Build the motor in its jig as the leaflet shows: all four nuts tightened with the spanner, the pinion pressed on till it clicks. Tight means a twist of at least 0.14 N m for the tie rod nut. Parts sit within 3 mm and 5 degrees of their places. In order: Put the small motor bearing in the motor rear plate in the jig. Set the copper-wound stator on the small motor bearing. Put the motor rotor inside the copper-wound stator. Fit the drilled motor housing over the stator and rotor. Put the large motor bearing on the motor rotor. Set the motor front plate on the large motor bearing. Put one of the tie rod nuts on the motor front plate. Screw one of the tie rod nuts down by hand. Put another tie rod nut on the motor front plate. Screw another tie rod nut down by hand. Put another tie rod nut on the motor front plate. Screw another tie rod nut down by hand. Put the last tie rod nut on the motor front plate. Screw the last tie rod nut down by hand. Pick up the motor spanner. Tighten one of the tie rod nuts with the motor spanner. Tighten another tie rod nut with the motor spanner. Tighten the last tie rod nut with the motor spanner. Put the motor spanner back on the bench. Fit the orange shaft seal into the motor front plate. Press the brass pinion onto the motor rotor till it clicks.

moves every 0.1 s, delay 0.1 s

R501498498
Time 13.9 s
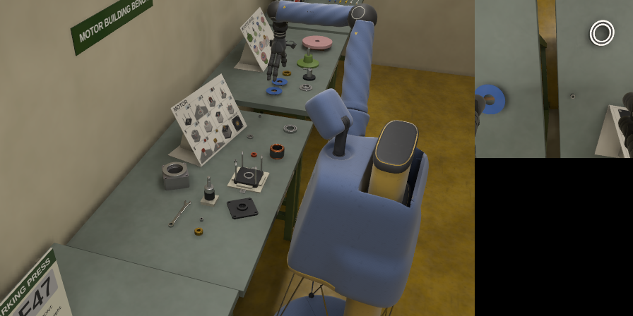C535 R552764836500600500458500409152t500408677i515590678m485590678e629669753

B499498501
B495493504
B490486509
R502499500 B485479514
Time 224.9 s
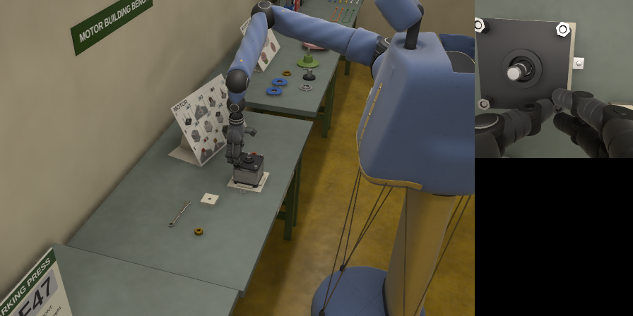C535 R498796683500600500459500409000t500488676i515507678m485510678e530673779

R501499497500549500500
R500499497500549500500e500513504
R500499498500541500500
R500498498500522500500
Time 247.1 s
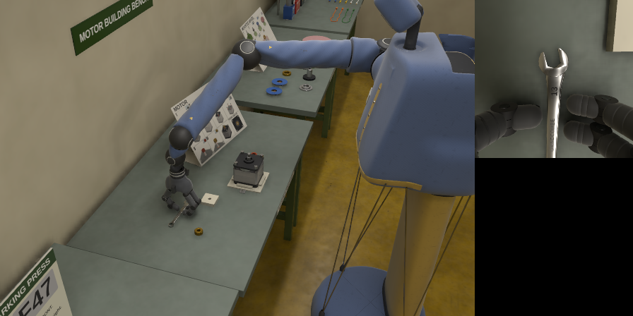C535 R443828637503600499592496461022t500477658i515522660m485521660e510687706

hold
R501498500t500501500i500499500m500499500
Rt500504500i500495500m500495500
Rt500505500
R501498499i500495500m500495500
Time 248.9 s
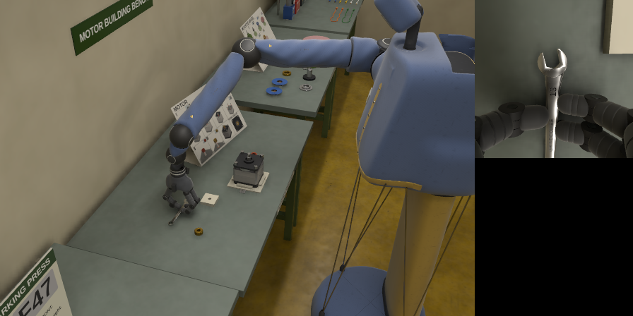C535 R443825637503600499592497462006t500484659i515512660m485512660e510685707

R523479511500496501500
R528479514500494501500
R534477517500493501500
R539474519500493501500e508471533
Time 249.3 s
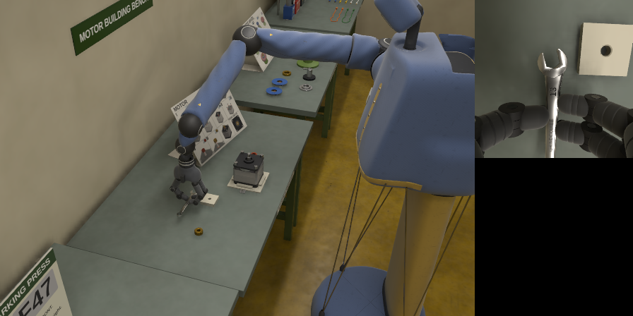C535 R452817642501600499595499468006t500484659i515512660m485512660e511676719

R543472521500492501500
R546470523500491501500
R545470522500491500500
R543472522500491500500
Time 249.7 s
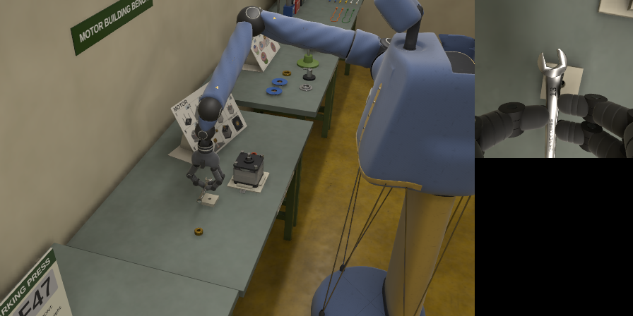C535 R470806651497600498598502479006t500484659i515512660m485512660e516662735

R539476520500492500500e514477529
R536479518500492500500e514479526
R533486515500492501500e512485523
R530492515500492501500
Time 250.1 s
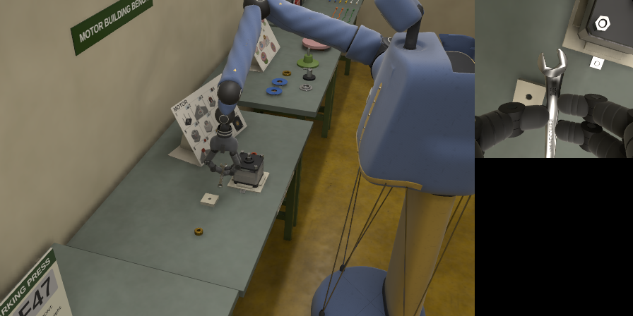C535 R486795660496600497600504491006t500484659i515512660m485512660e523651749

R527498513500492501500
R522503510500492501500
R516505507500494500500
R511505505500496499500
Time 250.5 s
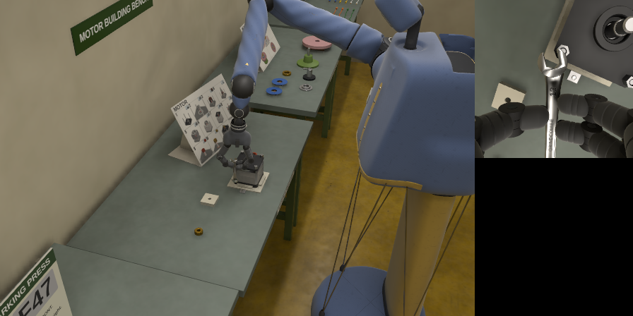C535 R498794666493600496600507503006t500484659i515512660m485512660e526648757

R506502502500498500500
R503500500500499500500
hold
hold
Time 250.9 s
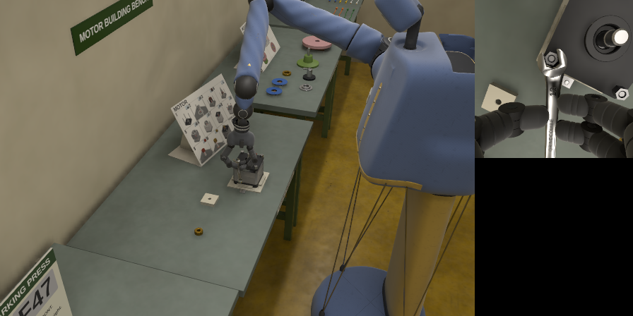C535 R501796668494600496600506507006t500484659i515512660m485512660e527649759

R501498498500500501500
R501500498500501504500
R502502499500501506500
R502503499
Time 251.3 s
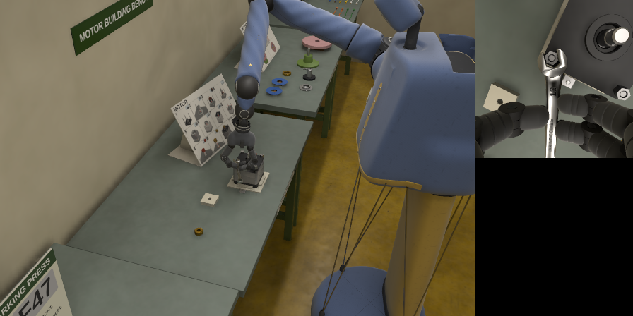C535 R501797667490599496599510506006t500484659i515512660m485512660e527649759

R501503499500500502500
hold
R500500498
R499499498500500498500
